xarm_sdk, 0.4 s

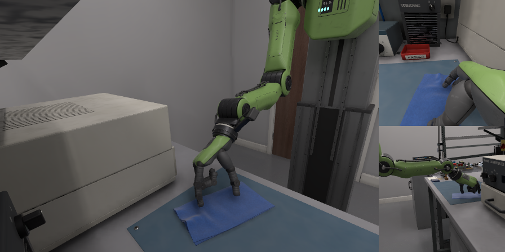R 636 -45 889, 21 47 -86, 91 -42 0, 49, tips 15 4 124, 15 92 126, 7 43 73, -10 41 65. Camera 915 188 1182, -63 -71 -32, -73 68 -7
arm.set_servo_cartesian([636.2, -44.6, 888.8, -179.7, -31.1, 65.2])
arm.set_gripper_position(434)
arm.move_thumb(15.1, 3.7, 124.5)
arm.move_index(14.7, 92.3, 125.9)
arm.move_middle(6.6, 43.1, 72.9)
arm.move_ring(-9.6, 40.6, 64.9)

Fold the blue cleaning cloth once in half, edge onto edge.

arm.set_servo_cartesian([639.8, -42.7, 894.1, -179.6, -20.5, 77.3])
arm.set_gripper_position(504)
arm.move_thumb(14.4, -2.6, 124.4)
arm.move_index(14.8, 95.9, 125.8)
arm.move_middle(6.6, 43.2, 74.4)
arm.move_ring(-9.6, 40.7, 66.4)
